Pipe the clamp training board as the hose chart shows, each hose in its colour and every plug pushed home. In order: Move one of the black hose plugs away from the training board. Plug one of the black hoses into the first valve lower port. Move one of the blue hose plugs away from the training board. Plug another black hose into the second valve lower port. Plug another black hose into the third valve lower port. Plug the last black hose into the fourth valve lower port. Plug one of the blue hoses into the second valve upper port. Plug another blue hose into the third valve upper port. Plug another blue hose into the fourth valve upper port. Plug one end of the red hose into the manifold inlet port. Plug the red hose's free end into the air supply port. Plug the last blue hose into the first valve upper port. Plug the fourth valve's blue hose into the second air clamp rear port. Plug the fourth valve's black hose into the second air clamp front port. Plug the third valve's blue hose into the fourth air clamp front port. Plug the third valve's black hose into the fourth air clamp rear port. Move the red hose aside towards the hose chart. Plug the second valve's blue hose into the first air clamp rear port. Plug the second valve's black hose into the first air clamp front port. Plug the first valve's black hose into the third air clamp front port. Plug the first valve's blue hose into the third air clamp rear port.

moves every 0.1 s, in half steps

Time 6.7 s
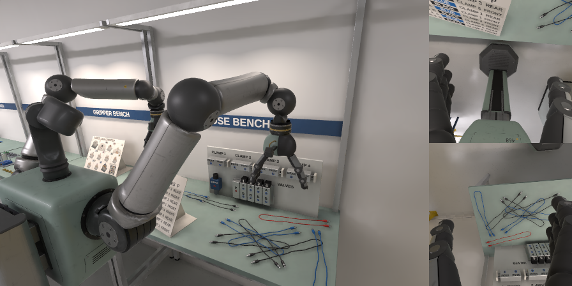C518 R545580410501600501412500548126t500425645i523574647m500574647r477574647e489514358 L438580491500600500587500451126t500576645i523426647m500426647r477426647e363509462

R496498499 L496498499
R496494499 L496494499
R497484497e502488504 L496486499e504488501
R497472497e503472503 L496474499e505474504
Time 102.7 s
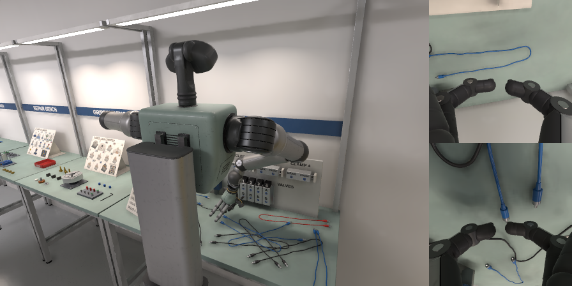C518 R510687527480597516425495434011t500485629i523603629m500513631r477601631e584587481 L417645596507600505434500575011t500515629i523399630m500486631r477399630e365554539

hold
hold
hold
hold
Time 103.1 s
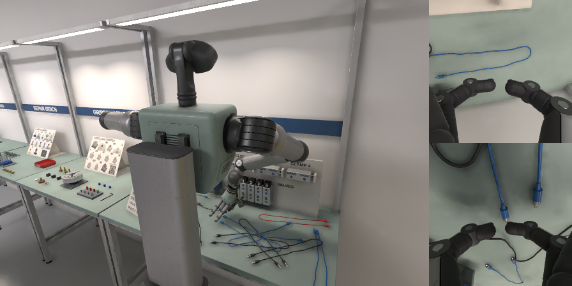C518 R510687527480597516425495434011t500485629i523603629m500513631r477601631e584587481 L417645596507600505434500575011t500515629i523399630m500486631r477399630e365554539

hold
hold
hold
hold
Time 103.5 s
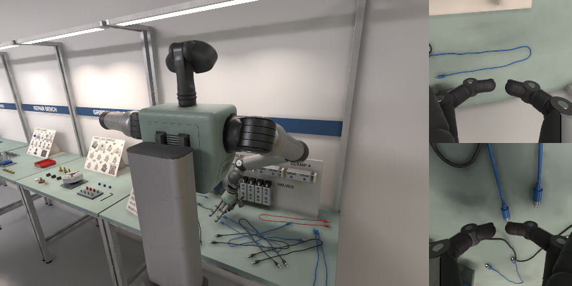C518 R510687527480597516425495434011t500485629i523603629m500513631r477601631e584587481 L417645596507600505434500575011t500515629i523399630m500486631r477399630e365554539

hold
hold
hold
hold
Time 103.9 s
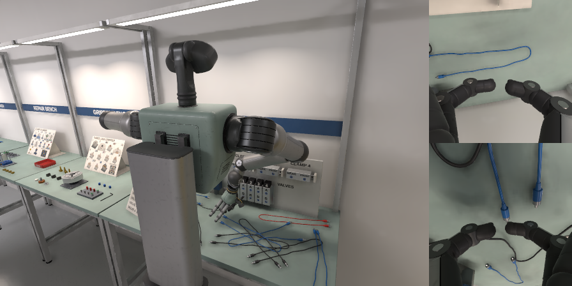C518 R510687527480597516425495434011t500485629i523603629m500513631r477601631e584587481 L417645596507600505434500575011t500515629i523399630m500486631r477399630e365554539

hold
hold
hold
hold
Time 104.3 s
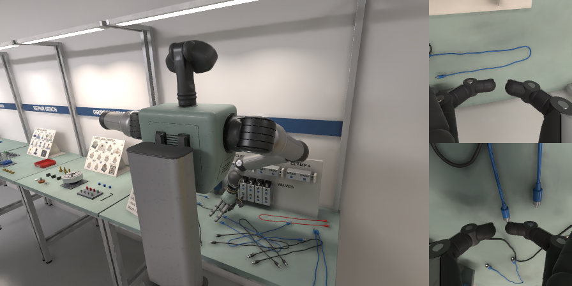C518 R510687527480597516425495434011t500485629i523603629m500513631r477601631e584587481 L417645596507600505434500575011t500515629i523399630m500486631r477399630e365554539

hold
hold
hold
hold
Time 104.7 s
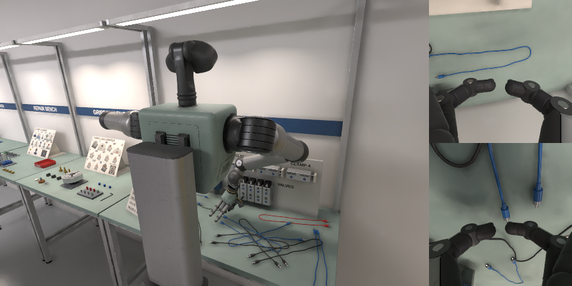C518 R510687527480597516425495434011t500485629i523603629m500513631r477601631e584587481 L417645596507600505434500575011t500515629i523399630m500486631r477399630e365554539

hold
hold
hold
hold
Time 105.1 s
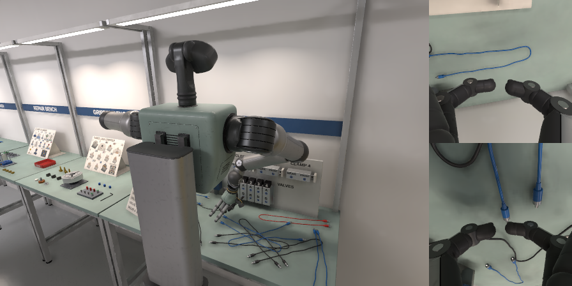C518 R510687527480597516425495434011t500485629i523603629m500513631r477601631e584587481 L417645596507600505434500575011t500515629i523399630m500486631r477399630e365554539

hold
hold
hold
hold
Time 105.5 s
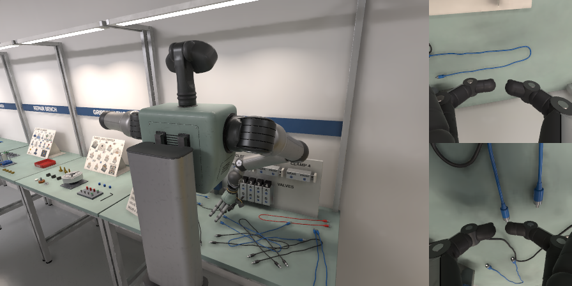C518 R510687527480597516425495434011t500485629i523603629m500513631r477601631e584587481 L417645596507600505434500575011t500515629i523399630m500486631r477399630e365554539

hold
R501486497
R501472497
R504456498
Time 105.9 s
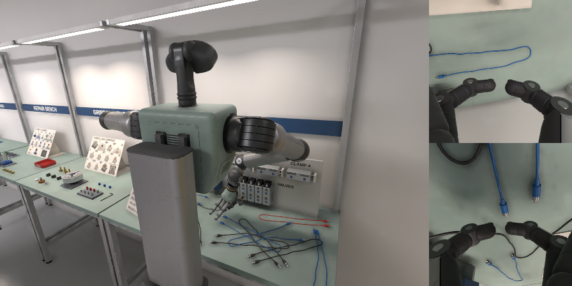C518 R510684527480597517425495434011t500485629i523603629m500513631r477601631e584586481 L417645596507600505434500575011t500515629i523399630m500486631r477399630e365554539

R502446495500498500500
R498440483500490500500
R494442472500480500500e510460510
R492468461499472498500
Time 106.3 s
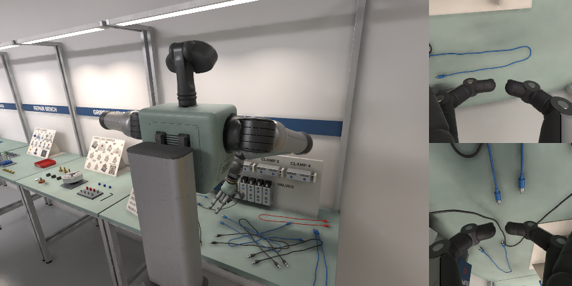C518 R509671523478596515432496427011t500485629i523603629m500513631r477601631e588578482 L417645596507600505434500575011t500515629i523399630m500486631r477399630e365554539

R493496454499468498500
R492510452499468498500
R492512452500466500500
R491510455499466503500
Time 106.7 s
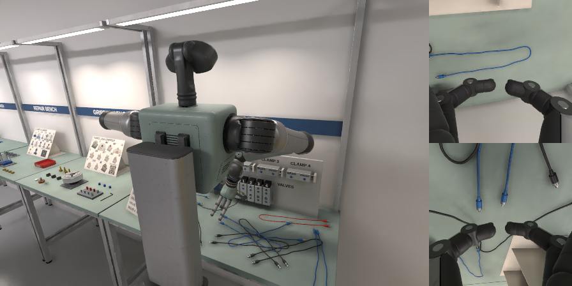C518 R507673514477597509450496414011t500485629i523603629m500513631r477601631e589578482 L417645596507600505434500575011t500515629i523399630m500486631r477399630e365554539

R494508455499466503500
R494504455501466502500
R492498456501466502500
R492492456499468503500
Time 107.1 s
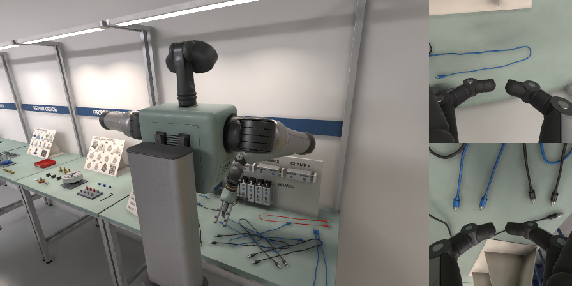C518 R505674503473596502477495403011t500485629i523603629m500513631r477601631e590578481 L417645596507600505434500575011t500515629i523399630m500486631r477399630e365554539

R493488458498468501500
R493486458500466500500
R491488459500466500500
R491510459499470498500
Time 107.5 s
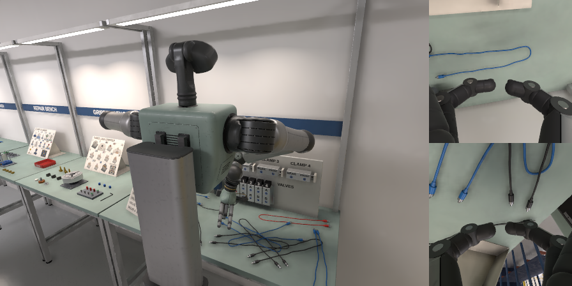C518 R503672495474596495502495400011t500485629i523603629m500513631r477601631e589576482 L417645596507600505434500575011t500515629i523399630m500486631r477399630e365554539

R492534464499474498500
R495552478500484500500e483526502
R500560491
R500552496
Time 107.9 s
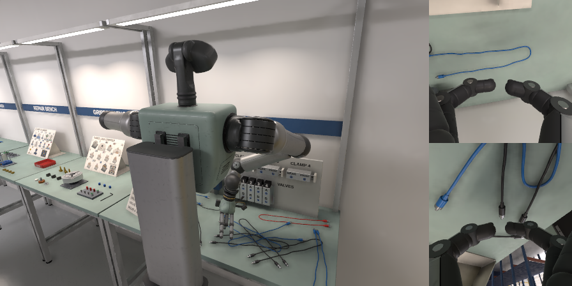C518 R502684491475596492512494401011t500485629i523603629m500513631r477601631e586582482 L417645596507600505434500575011t500515629i523399630m500486631r477399630e365554539

R501536497
R501516497
R501504497
hold
